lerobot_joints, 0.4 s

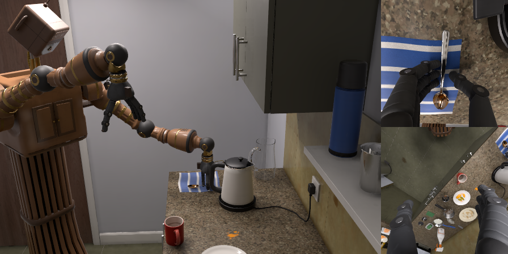R joints 111 -20 3 8 -112 -68, 680 1 556, 0 0 -100, 0 100 0, 126, tips 0 -75 145, 23 74 147, 0 74 147, -23 74 147. L joints 31 34 50 -151 86 -67, 559 575 18, 0 0 -100, 69 -72 0, 17, tips 0 18 144, 23 -17 146, 0 -17 146, -23 -17 146. Torso joints 877. Camera 1717 -712 986, -66 67 -35, 72 70 -3
{"right_j1.pos": 110.9, "right_j2.pos": -19.9, "right_j3.pos": 2.7, "right_j4.pos": 7.5, "right_j5.pos": -112.3, "right_j6.pos": -68.5, "right_grip.pos": 100, "right_thumb_x.pos": 0.0, "right_thumb_y.pos": -75.3, "right_thumb_z.pos": 145.1, "right_index_x.pos": 23.0, "right_index_y.pos": 73.6, "right_index_z.pos": 146.7, "right_middle_x.pos": 0.0, "right_middle_y.pos": 73.6, "right_middle_z.pos": 146.7, "right_ring_x.pos": -23.0, "right_ring_y.pos": 73.6, "right_ring_z.pos": 146.7, "left_j1.pos": 30.7, "left_j2.pos": 34.2, "left_j3.pos": 50.1, "left_j4.pos": -151.0, "left_j5.pos": 86.1, "left_j6.pos": -67.4, "left_grip.pos": 14, "left_thumb_x.pos": 0.0, "left_thumb_y.pos": 18.1, "left_thumb_z.pos": 144.4, "left_index_x.pos": 23.0, "left_index_y.pos": -17.1, "left_index_z.pos": 146.3, "left_middle_x.pos": 0.0, "left_middle_y.pos": -17.0, "left_middle_z.pos": 146.3, "left_ring_x.pos": -23.0, "left_ring_y.pos": -17.0, "left_ring_z.pos": 146.2, "t1.pos": 876.7}

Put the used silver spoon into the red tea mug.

{"right_j1.pos": 110.5, "right_j2.pos": -19.9, "right_j3.pos": 3.6, "right_j4.pos": 7.4, "right_j5.pos": -112.8, "right_j6.pos": -68.4, "right_grip.pos": 100, "right_thumb_x.pos": 0.0, "right_thumb_y.pos": -75.3, "right_thumb_z.pos": 145.1, "right_index_x.pos": 23.0, "right_index_y.pos": 73.6, "right_index_z.pos": 146.8, "right_middle_x.pos": 0.0, "right_middle_y.pos": 73.6, "right_middle_z.pos": 146.8, "right_ring_x.pos": -23.0, "right_ring_y.pos": 73.6, "right_ring_z.pos": 146.8, "left_j1.pos": 30.2, "left_j2.pos": 34.5, "left_j3.pos": 50.9, "left_j4.pos": -150.6, "left_j5.pos": 86.6, "left_j6.pos": -67.1, "left_grip.pos": 6, "left_thumb_x.pos": 0.0, "left_thumb_y.pos": 14.2, "left_thumb_z.pos": 144.5, "left_index_x.pos": 23.0, "left_index_y.pos": -11.6, "left_index_z.pos": 146.7, "left_middle_x.pos": 0.0, "left_middle_y.pos": -11.7, "left_middle_z.pos": 146.6, "left_ring_x.pos": -23.0, "left_ring_y.pos": -11.6, "left_ring_z.pos": 146.5, "t1.pos": 876.5}
